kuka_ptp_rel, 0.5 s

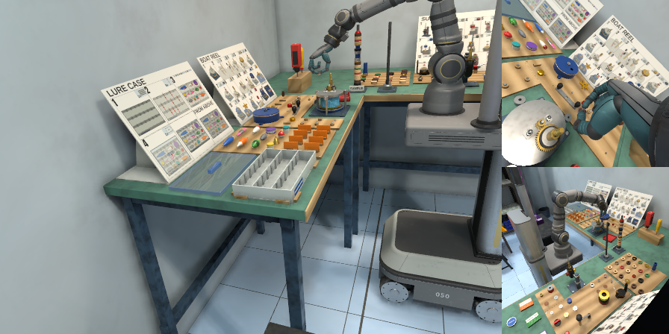R joints -11 4 -17 107 31 40 -37, 504 29 943, -4 13 -99, 97 26 -1, 4, tips 15 26 90, 16 48 92, 5 37 56. Torso joints 428. Base. Camera 167 1428 1223, 40 -82 -42, -91 -39 -11

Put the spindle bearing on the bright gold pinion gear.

PTP_REL {A1 -0.57, A2 -4.95, A3 6.92, A4 12.11, A5 -20.60, A6 -10.54, A7 29.13}
GRIP(0.0)
SET_thumb({thumb_x 0.6, thumb_y 2.2, thumb_z -0.6})
SET_index({index_x 0.1, index_y -2.3, index_z -1.8})
SET_middle({middle_x 0.0, middle_y -0.2, middle_z -2.3})
